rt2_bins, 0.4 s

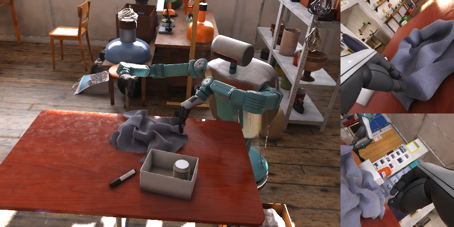R 661 -331 862, 48 58 -66, 13 70 71, 6, tips 15 36 124, 21 57 125, 4 57 125. L 575 0 829, 26 -2 -97, -96 8 -26, 0, tips 15 -40 126, 22 -53 126, 4 -52 127. Camera 1559 921 1684, -59 -61 -52, -74 67 5

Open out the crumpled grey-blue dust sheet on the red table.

0 121 101 98 155 138 121 239 128 128 128 128 128 128 128 128 128 128 128 128 128 128 128 255 128 128 128 128 128 128 128 128 128
